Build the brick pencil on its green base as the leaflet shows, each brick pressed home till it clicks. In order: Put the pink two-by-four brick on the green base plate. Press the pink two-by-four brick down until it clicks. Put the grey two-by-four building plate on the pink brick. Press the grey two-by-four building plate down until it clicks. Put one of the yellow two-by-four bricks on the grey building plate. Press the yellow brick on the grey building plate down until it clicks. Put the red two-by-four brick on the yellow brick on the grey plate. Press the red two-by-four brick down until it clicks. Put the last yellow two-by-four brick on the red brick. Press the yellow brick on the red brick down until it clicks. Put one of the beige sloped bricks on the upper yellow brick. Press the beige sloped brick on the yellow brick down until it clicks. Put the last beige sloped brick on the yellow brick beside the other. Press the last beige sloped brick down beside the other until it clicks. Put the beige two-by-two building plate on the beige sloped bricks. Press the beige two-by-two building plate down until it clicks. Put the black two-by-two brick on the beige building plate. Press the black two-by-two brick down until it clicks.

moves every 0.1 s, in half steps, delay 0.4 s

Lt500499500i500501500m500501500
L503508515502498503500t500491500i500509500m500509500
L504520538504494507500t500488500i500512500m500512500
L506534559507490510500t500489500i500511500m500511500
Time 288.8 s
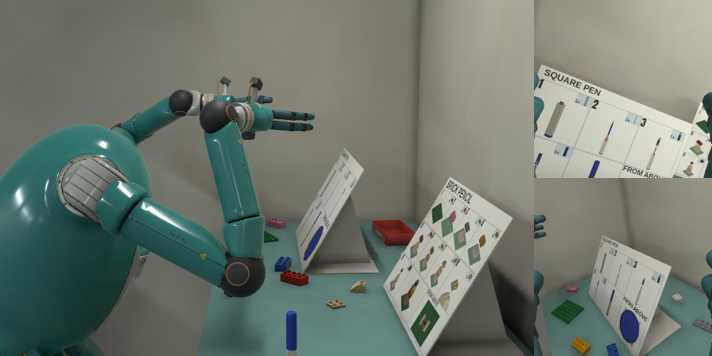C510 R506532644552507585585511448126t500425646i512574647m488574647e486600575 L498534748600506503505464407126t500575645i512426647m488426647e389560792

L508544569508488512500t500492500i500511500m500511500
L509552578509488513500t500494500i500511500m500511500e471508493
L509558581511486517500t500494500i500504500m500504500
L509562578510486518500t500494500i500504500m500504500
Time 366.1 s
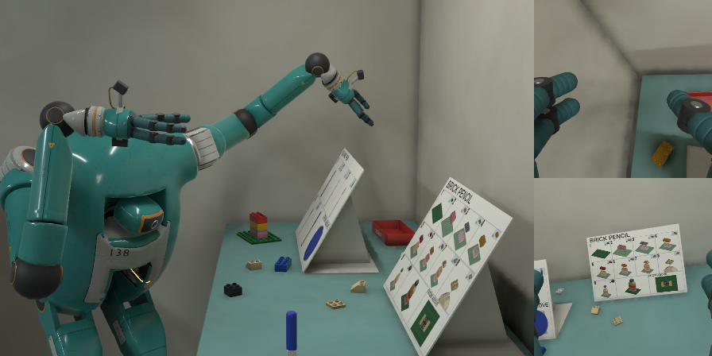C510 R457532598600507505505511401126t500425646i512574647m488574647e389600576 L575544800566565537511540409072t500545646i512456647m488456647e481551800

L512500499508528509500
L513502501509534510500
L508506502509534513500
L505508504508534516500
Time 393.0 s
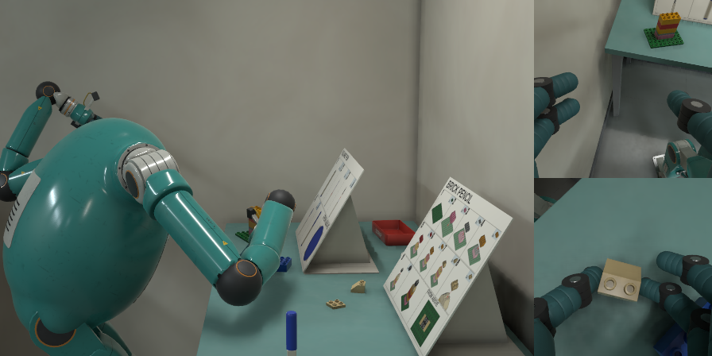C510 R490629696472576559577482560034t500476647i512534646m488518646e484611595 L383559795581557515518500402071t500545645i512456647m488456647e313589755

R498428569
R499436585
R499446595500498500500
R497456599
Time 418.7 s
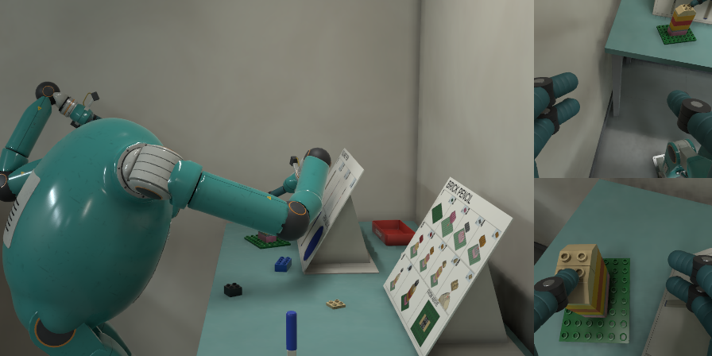C510 R512604762463562569589503545071t500455645i512544647m488543647e512593655 L383559795580558515518500402071t500545645i512456647m488456647e313589755

Rm500501500
Rt500496501i500505501m500505501
Rt500490502i500515502m500514502
Rt500476501i500524501m500522501
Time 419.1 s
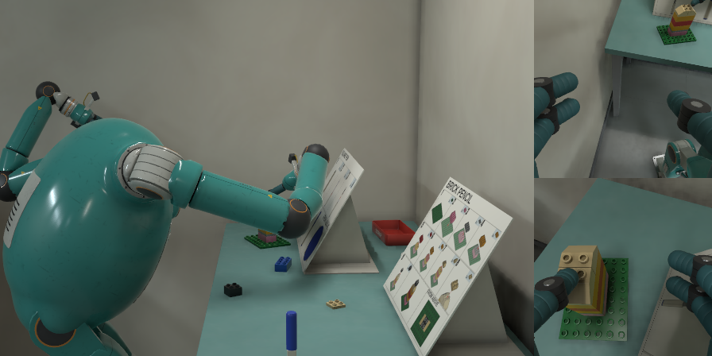C510 R512602762465563569589500545072t500455646i512544647m488543647e513592655 L383559795581557515518500402071t500545645i512456647m488456647e313589755

Rt500477500i500523499m500520500
Rt500483498i500516497m500515498
Ri500507498m500509498
Rt500496499i500503499
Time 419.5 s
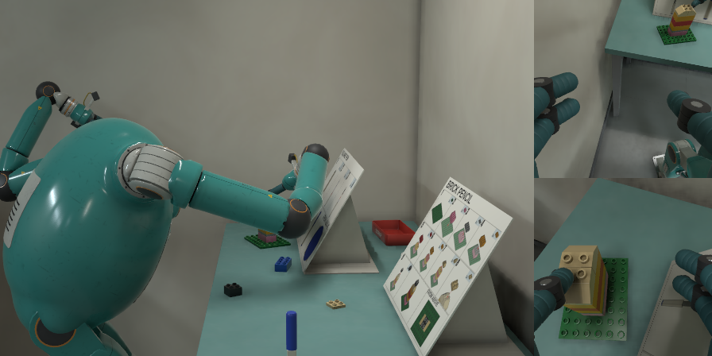C510 R512602762465563569589500545098t500443648i512558649m488557649e513592655 L383559795581557515518500402071t500545645i512456647m488456647e313589755

hold
R499500498t500504500i500496500m500496500
R495504479497506499500t500512500i500488500m500488500
R490508456496512498500i500488500m500488500
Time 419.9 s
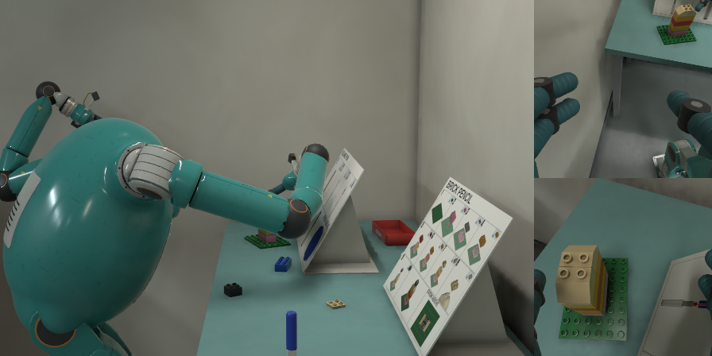C510 R512602762465563569589500545126t500426646i512573647m488573647e513592655 L383559795581557515518500402071t500545645i512456647m488456647e313589755

R481520440499510498500t500509499i500489499m500489499
R474534436t500507500i500489500m500489500
R465552444t500506500i500488500m500488500
R459564457t500506500i500488500m500488500
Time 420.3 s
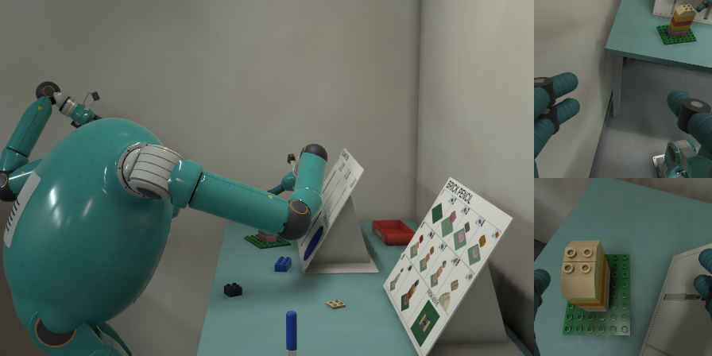C510 R511603758469565570591500541110t500435646i512563647m488562647e513594650 L383559795581557515518500402071t500545645i512456647m488456647e313589755

R461572478t500507499i500488496m500488495
R466570496t500508499i500488491m500488490
R475554510t500508500i500486485m500487485
R482534517t500509497i500489488m500490489
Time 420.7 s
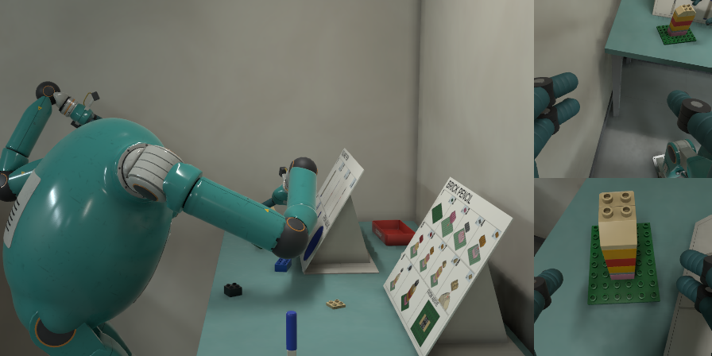C510 R504614746471565571592499539089t500443646i512549647m488549647e509602636 L383559795581557515518500402071t500545645i512456647m488456647e313589755

R487518523t500510493i500497493m500497494
R487506528t500510490i500498498m500498498
R486500533t500513487
R486500533t500510497i500495499m500495499
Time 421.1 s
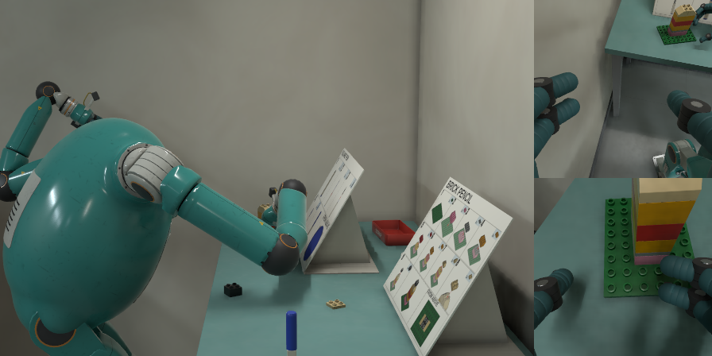C510 R498626747470565570592499539061t500453645i512531633m488531632e504609635 L383559795581557515518500402071t500545645i512456647m488456647e313589755

R486498533t500508502i500491497m500491497
R486500529t500512500i500488495m500488495
R492500517t500510496i500492497m500492497
Rt500506494i500498500m500498500
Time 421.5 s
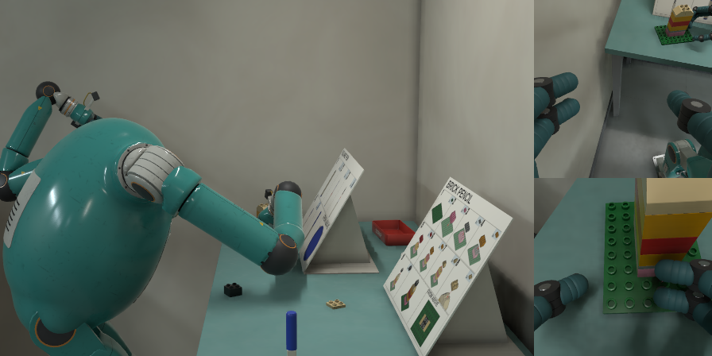C510 R495626754470565570592500539043t500469633i512529631m488529630e504610641 L383559795580557515518500402071t500545645i512456647m488456647e313589755

Rt500491497i500510504m500510504
R500500500
Rt500492499
hold
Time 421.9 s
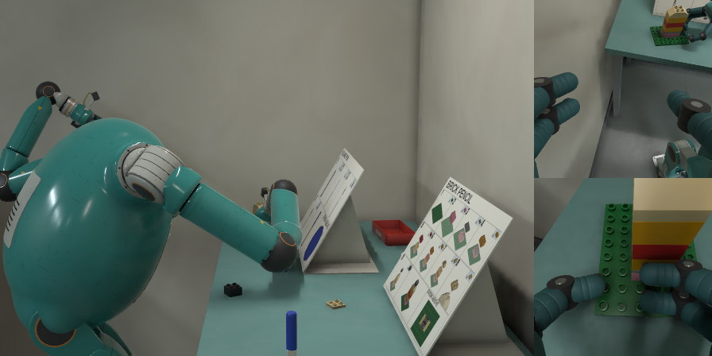C510 R493626758470565570592500539022t500480631i512519627m488519627e504610645 L383559795580557515518500402071t500545645i512456647m488456647e313589755

hold
R507490474497498499500
R514482445494498499500e516478456
R517476426492496496500
